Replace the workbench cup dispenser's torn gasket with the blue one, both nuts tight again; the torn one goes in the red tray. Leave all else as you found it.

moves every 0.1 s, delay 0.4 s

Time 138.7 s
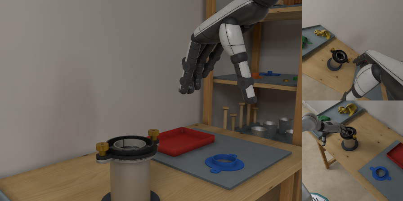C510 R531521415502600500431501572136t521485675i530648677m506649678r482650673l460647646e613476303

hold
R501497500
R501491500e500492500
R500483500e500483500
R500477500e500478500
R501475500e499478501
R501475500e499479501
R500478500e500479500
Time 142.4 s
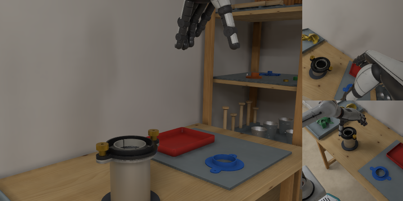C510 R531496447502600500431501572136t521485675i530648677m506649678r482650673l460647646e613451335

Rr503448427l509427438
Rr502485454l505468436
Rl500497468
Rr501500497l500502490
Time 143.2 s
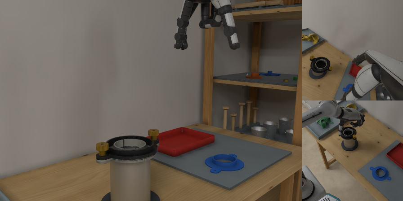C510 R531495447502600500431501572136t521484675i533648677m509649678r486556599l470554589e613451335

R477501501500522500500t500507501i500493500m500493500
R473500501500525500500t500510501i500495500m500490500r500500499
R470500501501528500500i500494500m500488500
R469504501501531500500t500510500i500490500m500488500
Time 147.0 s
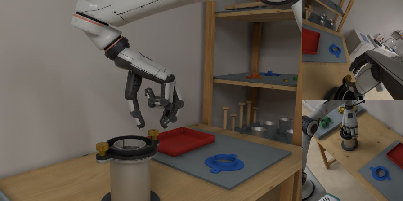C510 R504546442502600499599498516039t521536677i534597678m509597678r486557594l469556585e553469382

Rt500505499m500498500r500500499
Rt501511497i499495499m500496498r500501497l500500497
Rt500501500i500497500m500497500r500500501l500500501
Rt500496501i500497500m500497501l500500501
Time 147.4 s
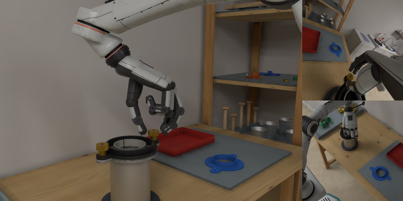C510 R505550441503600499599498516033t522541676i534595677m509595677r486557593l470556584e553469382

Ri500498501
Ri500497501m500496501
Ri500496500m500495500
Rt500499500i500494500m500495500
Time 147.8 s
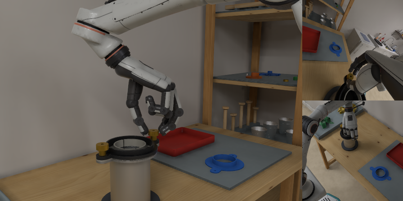C510 R504550441502600499599498516027t522543676i533591677m509592677r486557593l470556584e553469382

Ri500494500m500494500
Ri500499500m500495500
R501500500t500504500i500497499m500498499r500500499
Rt501512498i499494498m500496497r500500497l501500497
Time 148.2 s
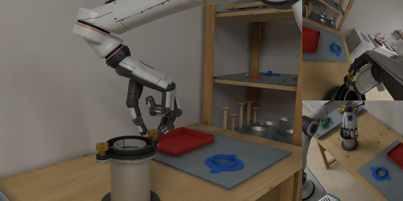C510 R505550441502600499599498516026t521540676i533587678m509587678r486557594l470556585e553469382

Rt502519495i498490497m500492496r500500496l501501496
Rt502522493i498488496m499489495r500500496
Rr500500496l501501496
R501499500500500500500t501522493i498486495m499488495r500500496
Rr500501496l500501497
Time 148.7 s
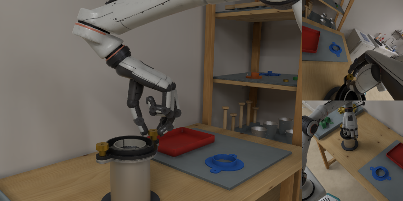C510 R505550441503600499599498516020t522543676i534585678m509584678r486557593l470556584e553469382

Rr500501496l500501497
Rr500501496l500501497
R501498500
Rr499501497l500501497
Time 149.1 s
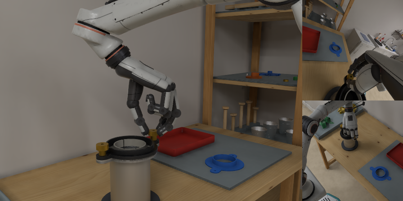C510 R505550441503600499599497516017t522545676i534584678m508583677r486557587l470557578e553469382

hold
Rr500502498
R501499500500498500500
R501499500500489500500
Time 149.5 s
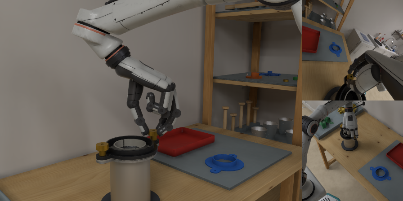C510 R505550441503600499599497516017t522545676i534583678m508583677r486558583l469558575e553469382

R501498499500478500500r499502499
R502498499501465500500
R502499499501456500500
R502498499500452501500
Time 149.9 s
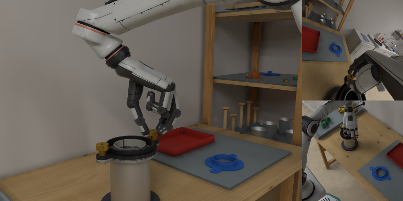C510 R505550442503600499598497517017t521545676i534583678m508583677r486560580l469559573e553469382

R501498499500452501500
R502498499501452501500
R502498499501453501500
R502499499501453501500
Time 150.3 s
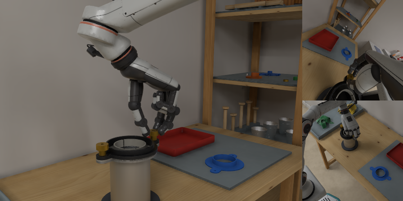C510 R505550444504600500579497561017t521545676i534583678m508583677r485561580l469559572e562460373

R502499499500454501500
R502499499500457501500
R502499499500464502500
R502499499500471502500
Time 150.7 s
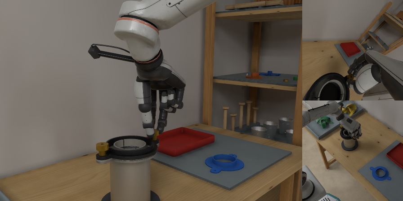C510 R503550447503600501521498598017t521545676i535583678m508583677r485561580l469559572e581451363

R502499499500476502500
R502499499500479502500
R502499500500482501500
R502499500500483501500
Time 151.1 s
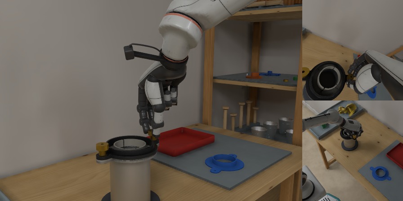C510 R501550448502600502458499591017t521545676i535583678m508583677r485561580l469559572e596449357

R502499500500483501500
R502499500500483501500
R502499500499484501500
R502499500499483500500
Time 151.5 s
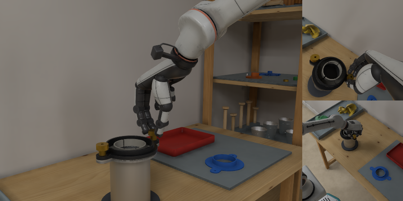C510 R499550448500600503432498573017t521545676i535583678m508583678r485561580l469559572e598448356

R502499500499481500500
R502499500499478501500
R502499500499476501500
R502499500499473501500
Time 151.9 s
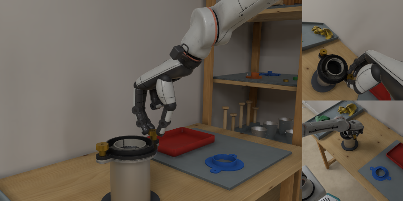C510 R498550447499600503415498553017t522545676i535583678m508583678r485561580l469559572e598449357

R501499500499470501500
R501499500499465500500
R501500500499459500500
R501500501499454500500
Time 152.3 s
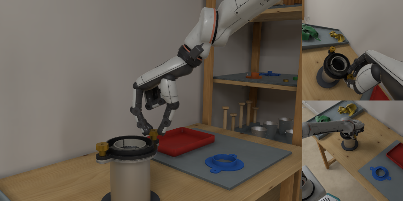C510 R497550446498600502403498524017t522545676i535583678m508583678r485561580l469559572e595449362

R501499501498452500500
R501499500498453499500
R501500500498459499500
R501499500498469499500t501518495i497489497m500491496
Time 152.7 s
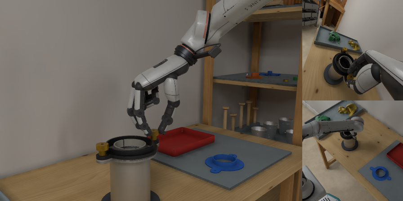C510 R496550444497600502404498472017t522545676i535582678m508583678r485561580l469559572e588452374

R501499500498483499500t500507499i499496499m500497499
R500498500499495498500t500499500i500501500m500501500
R501496500499509499500m500501500
R501494500499521499500t500499499i500501499m500502499
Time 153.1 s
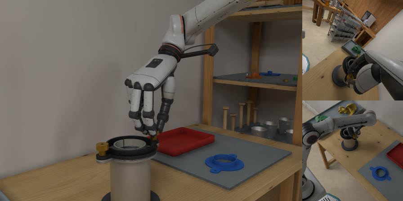C510 R496550441496600500443498418017t522545676i535582678m508583678r485561580l469559572e576462391

R502492499500535500500t500498499i500502499m500502499
R502494499501545500500t500495500i500506500m500506500r500499501l500499501
R503496499501549501500i499509501m500508501r500497504l501497504
R502498499501548502500t499498501m501506501r500499504l501497508
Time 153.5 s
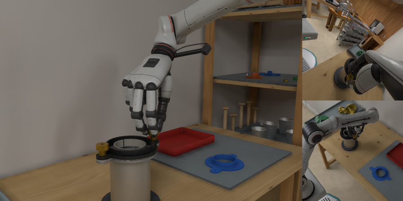C510 R496549441498600498451497413021t522543676i535585678m508585678r485561580l469559572e573464394

R502499499502544502500m501503500r500498509l501500506
R501498498502539501500l501500503
R501498498502534501500r500500505l501500502
R501499499502530501500r500500503l500500502
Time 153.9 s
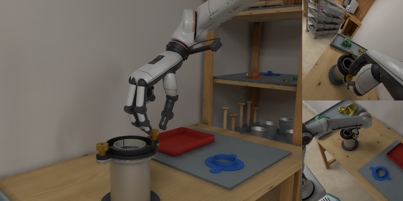C510 R496548444499600499410499456031t522539676i535591678m508591678r486560581l469558574e584455380

R502499499502526500500r500500503l500500502
R501499499502523500500l500500502
R501499499501521500500r500499502
R501499499501519500500l501499502
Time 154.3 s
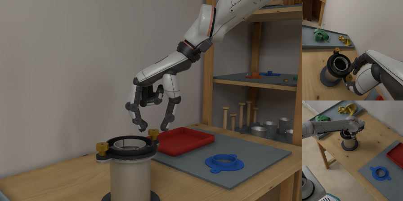C510 R497547446498600500401498514034t521538676i534594678m509594678r486558590l470556580e593450364

R500499499501518500500
R500500499501517500500
R501500499501517499500
R501499500501518499500
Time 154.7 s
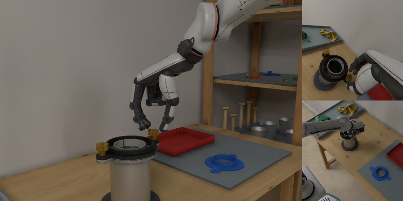C510 R498547447499600501413498549034t521538676i534594678m509594678r486557593l469556583e598449357

R500499500501519500500
R500500499501520500500
R501500500501523499500
R501499501501527499500
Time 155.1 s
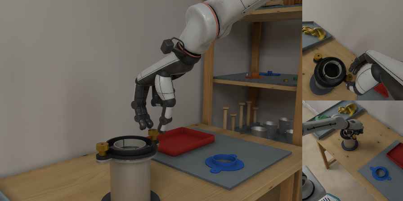C510 R499548448499600502428498570034t521538676i534594678m509594678r486557594l470555584e599448355

R500499501500535499500
R500500500500542499500
R499500500501545498500
R500500500500546498500
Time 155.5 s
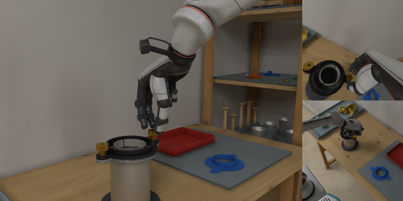C510 R501547448499600502453498588034t521538676i534594678m509594678r486557594l470555584e598448355

R500501500500547498500
R500503500499548498500
R500506500499550498500
R501507501499551499500
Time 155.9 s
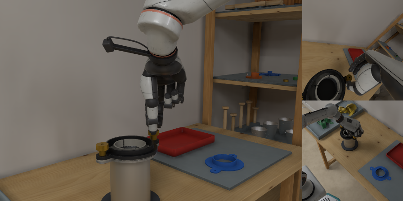C510 R503547447500600502510498599034t521538676i534594678m509594678r486557594l470555584e587450361

R501507500499547499500t500505500i500494500m500495500
R501505500499537499500
R502503500499524499500t500505500i500493500m500495500
R503502500499512500500t500504500i500494500m500495500
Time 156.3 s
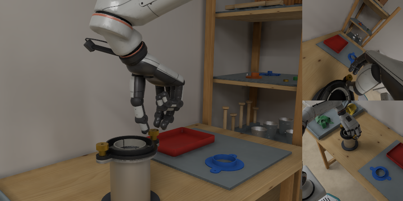C510 R505548444502600501573498568034t521538676i534594678m509594678r486557594l470555584e566458371

Rt500504500i500494500m500495500
R502501500499500500500t500503499i499497499m500499499
Rt501513496i499494497m500496497r500501497l500500498
Rt502522493i498490496m500492496r500500496l501500496
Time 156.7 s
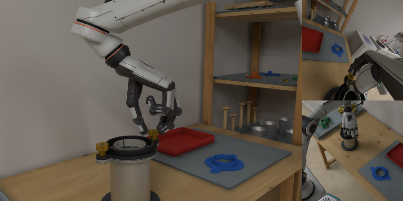C510 R504550442503600500598497519024t521543677i534588678m509589678r486557594l470555584e553469381

Rt503525492i498489496m499490496r500500496l501501496
R502499499500495500500i498488496r500500496l501501496
R502499499500485500500r500500496l501501496
R502499499500472500500r500501496
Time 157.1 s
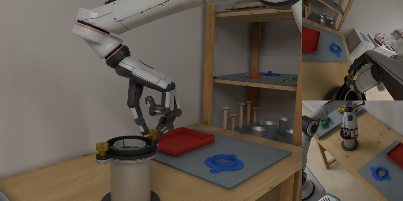C510 R505550442503600499599498516020t521544676i534584678m509586677r486557593l470555584e553469382

R502498499500460500500t502523492r500501496l500501497
R502498499500453500500
R502499499501451500500r500501496l500501497
R503499500501451501500
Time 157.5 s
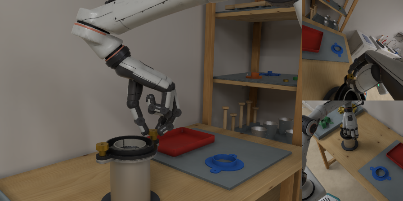C510 R505550442503600499597498525018t522546676i534584678m508585677r486557587l470557578e554468380

R503498500501453501500r499501497l500501498
R503498500501454501500
R503499500500454501500t501523493r499502498l500501499
R502499500500454501500
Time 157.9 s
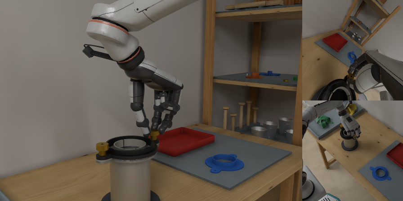C510 R504550445504600500561497579017t522546676i535584678m508585677r486558583l470558575e569457369

R502499500500459502500
R502499500501467502500
R502499500501473502500
R502499500500477502500
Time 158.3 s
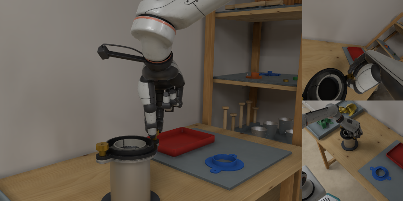C510 R502550447503600502496498600017t522546676i535584678m508585677r486559580l469559573e588450360

R502499500500481501500
R502499500500482501500
R501499501500483501500
R501499501500483501500
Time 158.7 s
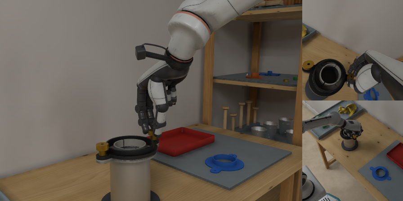C510 R500550448501600503446498584017t521546676i535584678m508585677r485560580l469559572e597448356

R501499501500483501500
R501499501500483501500
R501499501500482501500
R501499501499480501500
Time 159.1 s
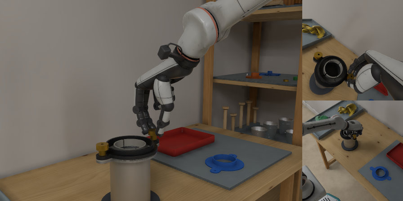C510 R499550447500600503425498567017t521546676i535584678m508585677r485560580l469559572e599448356

R501499501499478501500
R501499501500475501500
R501499501500471501500
R501499501499467500500
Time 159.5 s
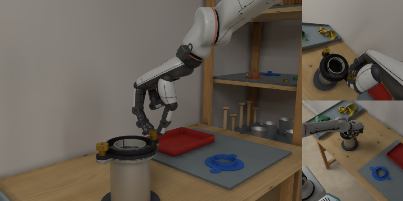C510 R498550447499600503411498545017t521546676i535584678m508585677r485560580l469559572e597449358

R500500501499463500500
R500500500499457500500
R500500500498452500500
R500500500498451500500
